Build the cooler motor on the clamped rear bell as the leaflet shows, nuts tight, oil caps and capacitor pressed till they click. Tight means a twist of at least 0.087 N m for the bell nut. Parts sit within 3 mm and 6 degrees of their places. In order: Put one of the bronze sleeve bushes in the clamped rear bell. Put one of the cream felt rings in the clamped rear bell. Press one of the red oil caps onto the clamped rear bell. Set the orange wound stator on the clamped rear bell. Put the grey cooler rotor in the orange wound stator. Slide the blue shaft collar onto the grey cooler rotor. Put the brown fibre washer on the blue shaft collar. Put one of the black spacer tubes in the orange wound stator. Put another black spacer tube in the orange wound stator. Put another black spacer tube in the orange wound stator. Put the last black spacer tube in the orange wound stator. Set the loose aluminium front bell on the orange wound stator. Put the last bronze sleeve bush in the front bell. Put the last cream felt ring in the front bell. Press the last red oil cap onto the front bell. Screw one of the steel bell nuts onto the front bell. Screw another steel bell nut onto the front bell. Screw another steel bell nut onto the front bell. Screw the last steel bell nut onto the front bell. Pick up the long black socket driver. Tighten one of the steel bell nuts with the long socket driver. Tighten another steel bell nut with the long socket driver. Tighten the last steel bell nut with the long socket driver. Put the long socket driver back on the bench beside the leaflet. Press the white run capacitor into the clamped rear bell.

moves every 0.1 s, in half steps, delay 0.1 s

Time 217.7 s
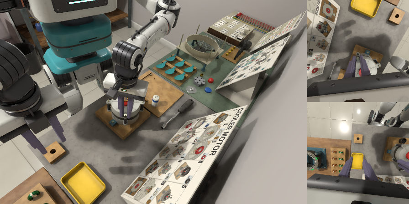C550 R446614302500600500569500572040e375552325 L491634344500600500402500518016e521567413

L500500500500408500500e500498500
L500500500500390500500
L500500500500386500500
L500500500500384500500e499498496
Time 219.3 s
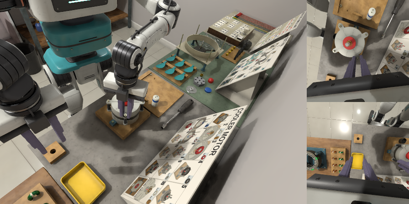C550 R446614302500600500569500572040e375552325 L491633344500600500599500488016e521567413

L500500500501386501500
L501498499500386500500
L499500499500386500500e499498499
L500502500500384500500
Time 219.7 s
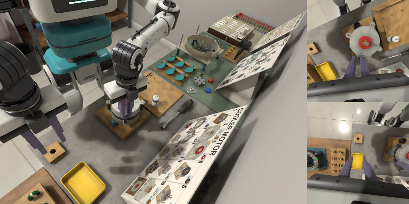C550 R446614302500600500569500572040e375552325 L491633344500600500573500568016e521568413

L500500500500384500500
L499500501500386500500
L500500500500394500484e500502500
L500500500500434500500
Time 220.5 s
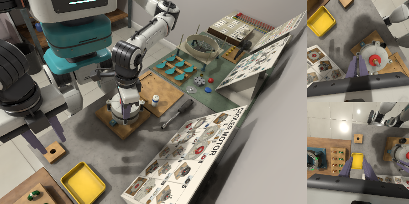C550 R446614302500600500569500572040e375553325 L491634344500600500465500594009e520569413

L500500500500550500500
L500500500500598500500
L499500501500614500500e503494503
L499500501500614500500
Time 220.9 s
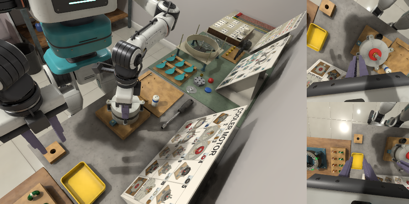C550 R446614302500600500569500572040e375553325 L491634343500600500512500599009e520569413

L499500501500614500500
L500500503501614499500e500494500
L500500503501616499500
L500500503501616499500
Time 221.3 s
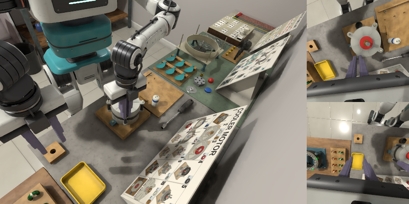C550 R446614302500600500569500572040e375553325 L491634343500600499584500555009e521568413

L500500503503614500500
L500500503503614500500e499494501
L500500503500614500500
L501500501500616500500
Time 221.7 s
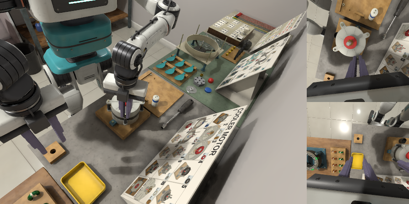C550 R446614302500600500569500572040e375552325 L491634343500600500598500482009e520567413

L501500501500616500500
L501500501501614499500e499492499
L501500501501614499500
L501500501499614499500
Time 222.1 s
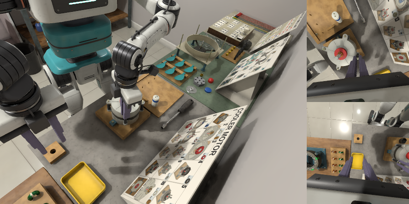C550 R446614302500600500569500572040e375553325 L491634343500600500539500408009e521567413

L501500501500616500500
L501500501500616500500e500494500
L501500501500614500500
L501500501500614500500
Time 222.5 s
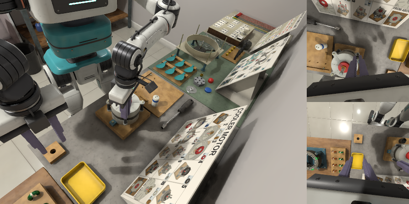C550 R446614302500600500569500572040e375553325 L491634344500600500454500411009e520567413

L501500501500614500500
L501500501500616500500e501498501
L501500501500616500500
L501500501500606500514
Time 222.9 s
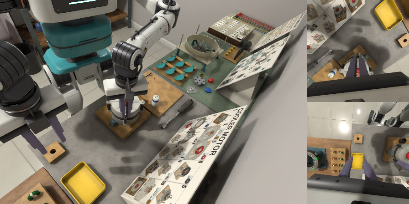C550 R446614302500600500569500572040e375553325 L491634344500600500406500467009e520567413

L500500500500566500507
hold
L500500500500504500500
hold
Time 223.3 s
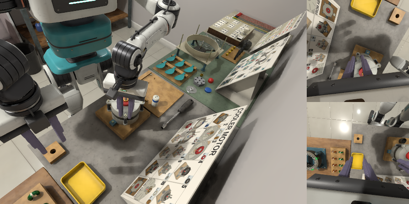C550 R446614302500600500569500572040e375553325 L491634344500600500402500518023e520567413

hold
L500500500500490500500
L500500500500450500500e501494501
L500500500500408500500
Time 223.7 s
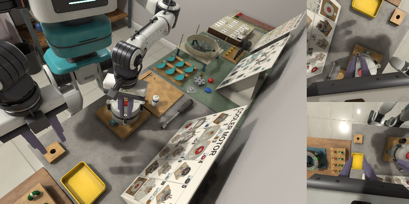C550 R446614302500600500569500572040e375553325 L491634344500600500401500511016e520567413

L500498500500390500500
L500500500500386500500e501496501
L500500500500384500500
L500500500500384500500
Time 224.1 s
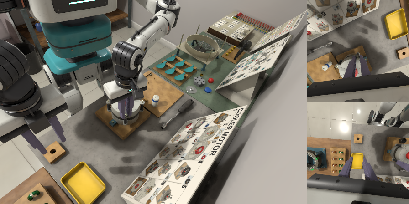C550 R446614302500600500569500572040e375553325 L491634344500600500425500434016e521566413

L500500500500386500500
L500500500500386500500
L500500500500386500500e500500500
L500500500500386500500
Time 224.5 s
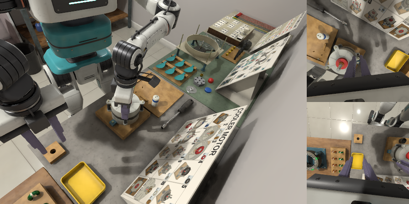C550 R446614302500600500569500572040e375553325 L491634344500600500502500400016e521567413

L500500500500384500500e500498500
L500502500501384501500
L500500500501386501500
L499500501500386500500e499498496
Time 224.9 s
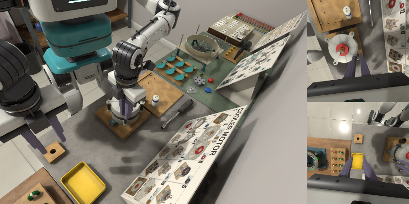C550 R446614302500600500569500572040e375552325 L491634344500600500578500438016e521567413

L500500500501386499500
L500498500500384500500
L500498500500384500500
L501502501500386500500e500496500
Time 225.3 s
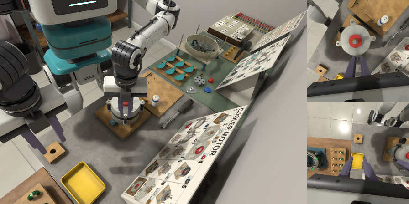C550 R446614302500600500569500572040e375553325 L491634344500600500598500520016e521568413

L499500499500386500500
L500500500500386500500
L500502500501386501500
L500500500499384501500e501502499
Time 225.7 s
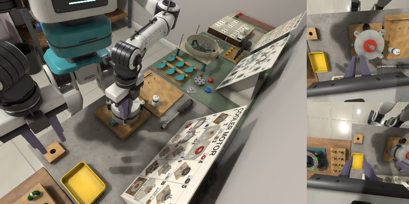C550 R446614302500600500569500572040e375553325 L491634344500600500548500588016e520568413

L500500500500384500500
L500500500500394500484
L500500500500434500500
hold
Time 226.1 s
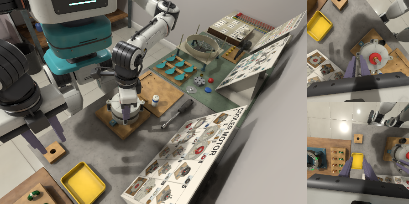C550 R446614302500600500569500572040e375553325 L491634344500600500470500596016e520569413

L500500500500496500500
hold
hold
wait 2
L499500501500546500500
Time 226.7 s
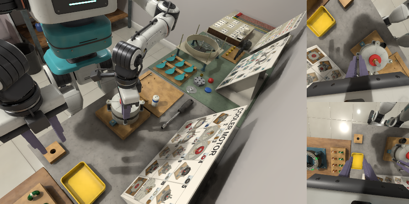C550 R446614302500600500569500572040e375553325 L491634344500600500466500594009e520569413

L499500501500592500500e501492501
L499500501500608500500
L499500501500608500500
L499500501501608501500
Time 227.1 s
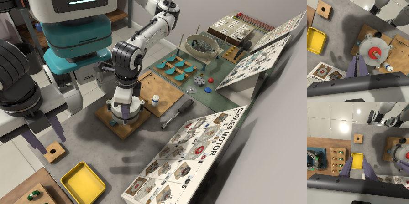C550 R446614302500600500569500572040e375552325 L491634343500600500509500600009e521568413

L499500501501608501500e500494500
L500500503500608500500
L500500503500608500500
L500500503501608499500
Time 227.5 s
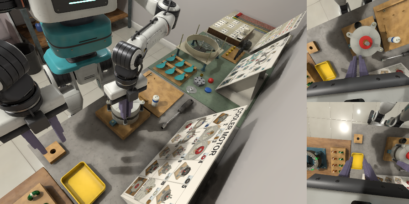C550 R446614302500600500569500572040e375553325 L491634343500600499585500553009e521568413

L500500503501608499500e497492497
L500500503501608499500
L500500503500608500500
L500500503500608500500
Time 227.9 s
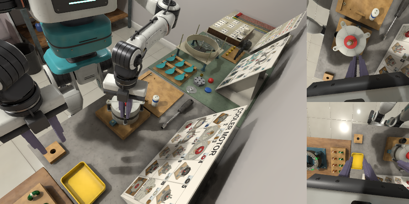C550 R446614302500600500569500572040e375553325 L491634343500600499597500474009e521567413

L500500503501608499500
L503500503501608499500e499494499
L503500503500608500500
L501500501500608500500
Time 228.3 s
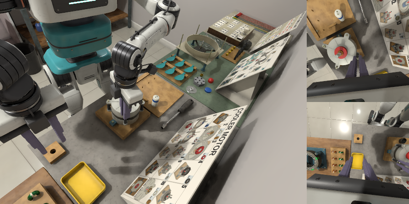C550 R446614302500600500569500572040e375552325 L491634343500600500547500412009e521567413

L501500501501608499500
L501500501501608499500e497492497
L501500501500608500500
L501500501500608500500
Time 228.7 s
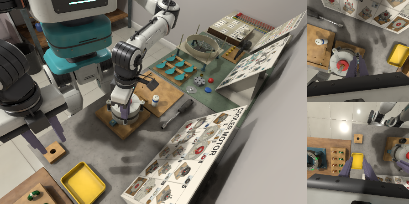C550 R446614302500600500569500572040e375553325 L491634344500600500467500406009e520567413

L503500500500608500500
L503500500500608500500e500494500
L501500499500600500500
L500500500500562500500
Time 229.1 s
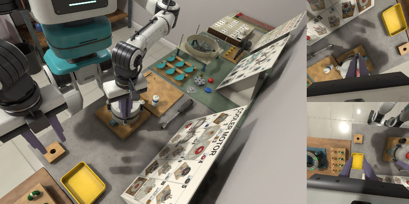C550 R446614302500600500569500572040e375553325 L491634344500600500408500460009e520567413

hold
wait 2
L500500500500500500514
L500500500500500500509
hold
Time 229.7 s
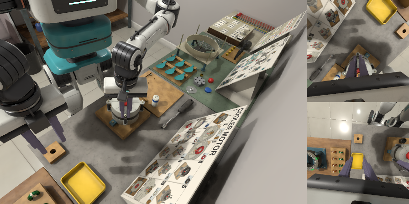C550 R446614302500600500569500572040e375553325 L491634344500600500401500486009e520566413

hold
hold
hold
L500492500
L500476500
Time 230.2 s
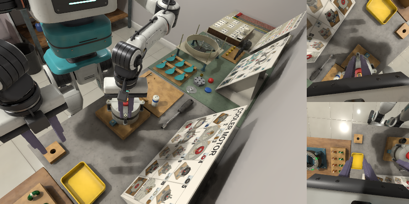C550 R446614302500600500569500572040e375553325 L491634344500600500401500486018e520566413

L502456509500498500504
L508436523500492500500
L515438543500486500500
L523454566500484500500e556474549
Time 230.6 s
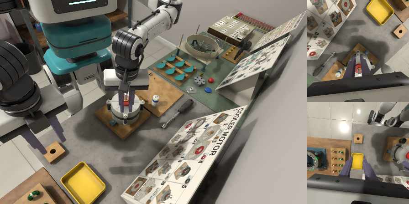C550 R446614302500600500569500572040e375553325 L491627345500600500401500485018e523562414

L529476585500482500500
L530496595501482501500
L530514598503482500500
L531528596503482500500
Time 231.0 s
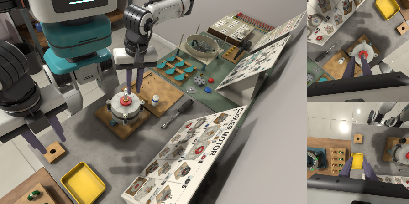C550 R446614302500600500569500572040e375553325 L496618360500600499404500472022e536559427

L530536595503482500500
L529542593501482501500e542516581
L529542593501482501500
L529542593503482500500
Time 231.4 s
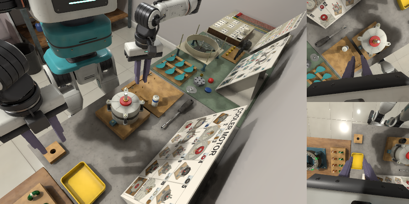C550 R446614302500600500569500572040e375553325 L504626384500600499409500458022e547563445

L529542593503482500500
L530540592501482501500
L530540592503482500500
L527540592503482500500
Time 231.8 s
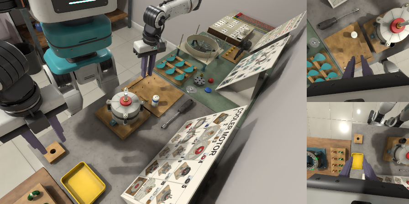C550 R446614302500600500569500572040e375553325 L510635404500600499416499446022e553568467

L529540590501484501500
L529542590500484500500
L525546580501484499500
L519552559503484500500
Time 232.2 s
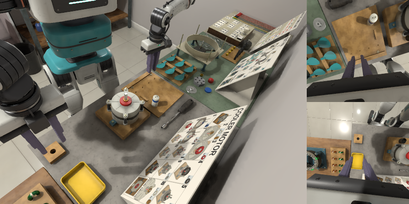C550 R446614302500600500569500572040e375553325 L516642422500600499423499437022e552570491

L511554536503490500500
L506548516500496500500
L501532504
L500514500
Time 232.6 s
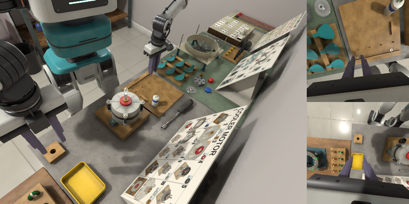C550 R446614302500600500569500572040e375553325 L519655433500600500429500429022e549573500

hold
hold
L499502499500494500500
L497506500500490500500
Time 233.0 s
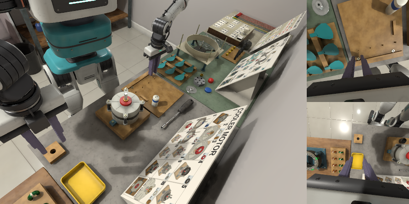C550 R446614302500600500569500572040e375553325 L519657433500600500429500429022e550573500

L497516500
L500524500
L501516499
L500506500500500500478
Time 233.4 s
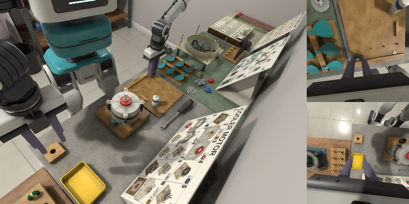C550 R446614302500600500569500572040e375552325 L519660433500600500432500426022e550574499

hold
hold
hold
hold
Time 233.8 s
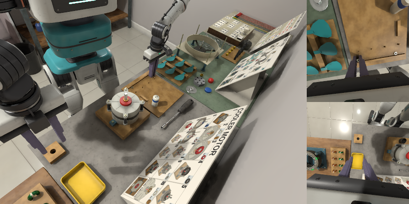C550 R446614302500600500569500572040e375552325 L519661433500600500432500426010e550575499

hold
L500498500
L500488500
L500476500
L500462500
L500454497501494499500e504478499
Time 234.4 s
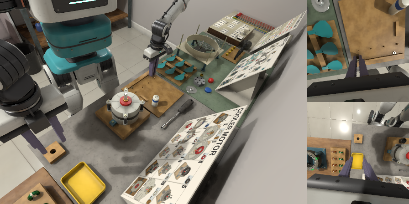C550 R446614302500600500569500572040e375553325 L519658433500600500432500426009e550574500

L498452486500462500500
L494456473501428501500
L492464461501412501500
L491472451501410499500
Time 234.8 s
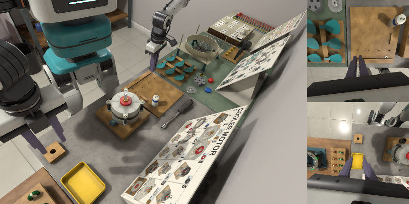C550 R446614302500600500569500572040e375553325 L518648430500600500456500410009e551571497

L489478447500410500500
L489482447500410500500
L489484447500408500500e505498438
L488484446500408500500
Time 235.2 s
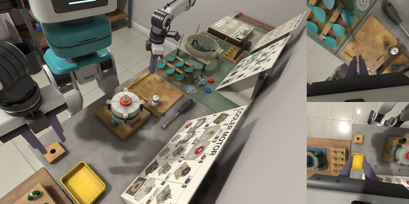C550 R446614302500600500569500572040e375553325 L516643419500600500523500403009e553572484

L488484446499410499500
L489484447500410500500
L491482446499410501500
L489482447500410500500e495494447
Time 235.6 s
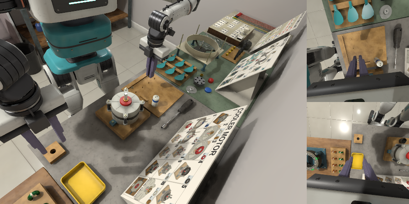C550 R446614302500600500569500572040e375553325 L514639407500600500580500439009e553572471

L488484446499410499500
L488484446499408499500
L488482446499408501500
L489482447499410501500
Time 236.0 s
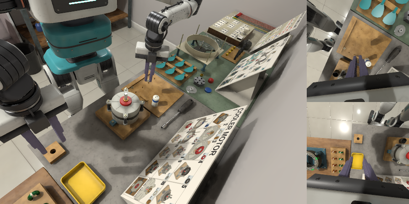C550 R446614302500600500569500572040e375553325 L511635395500600500600500504009e551571459

L490484444500410500500e484488447
L490484444500410500500e481488447
L488482446499410499500
L489484447499410499500
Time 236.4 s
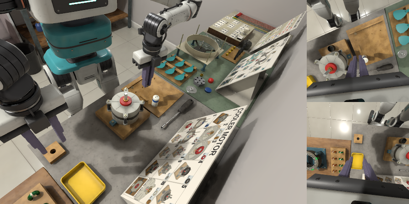C550 R446614302500600500569500572040e375553325 L509631383500600500575500567009e548570447

L489484447499410501500
L489484447499408501500
L490486444499408499500e472486452
L490492444499412499500
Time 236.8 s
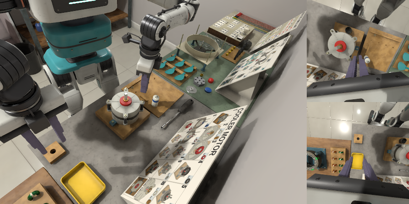C550 R446614302500600500569500572040e375553325 L507628372500600500515500599009e543569437

L491506454497418500500
L494518467497428500500
L497518481500456500500
L497510494
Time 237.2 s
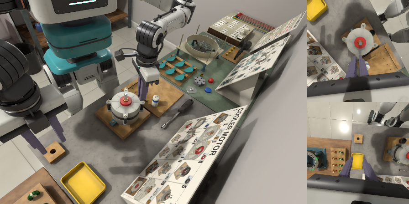C550 R446614302500600500569500572040e375553325 L505628362500600500460500592009e537569429

L500504500
hold
hold
hold
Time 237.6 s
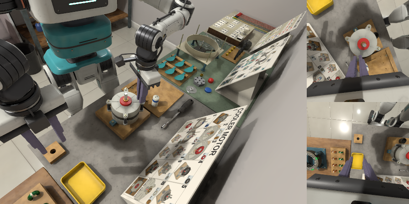C550 R446614302500600500569500572040e375553325 L504630361500600500449500586009e537570428

L500502500
L500508500
L500510500
L500510500
L500508500
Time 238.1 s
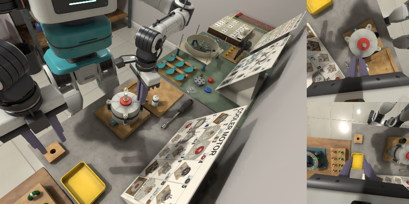C550 R446614302500600500569500572040e375553325 L504631361500600500449500586009e537570428

L500508500
L500512500
L500510500
L499506499
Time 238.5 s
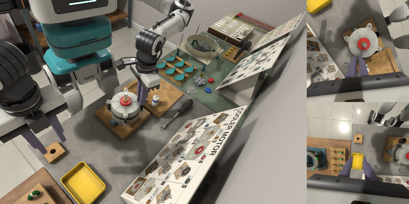C550 R446614302500600500569500572040e375553325 L505633361500600500449500586009e537571428

hold
L500500500
hold
hold
hold
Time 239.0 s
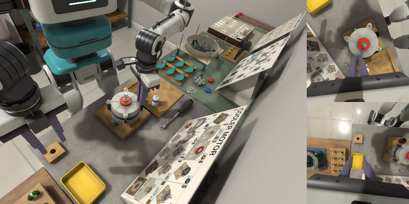C550 R446614302500600500569500572040e375553325 L505633361500600500449500586009e537571428

hold
hold
L497500503499546501500
L497500506499592501500
L498500507500608500500
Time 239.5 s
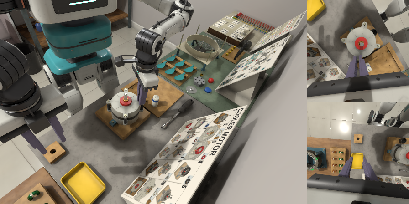C550 R446614302500600500569500572040e375553325 L505633361500600500461500592009e537571429

L498500507500610500500e504494504
L500500508500610500500
L502500509500610500500
L504500507501610499500e503494503
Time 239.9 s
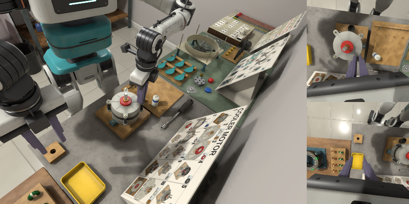C550 R446614302500600500569500572040e375553325 L505633363500600499551501586009e538571430

L505500506501610499500e503492503
L505500506500612500500e504494504
L507500505500612500500e504492504
L507500502501610499500
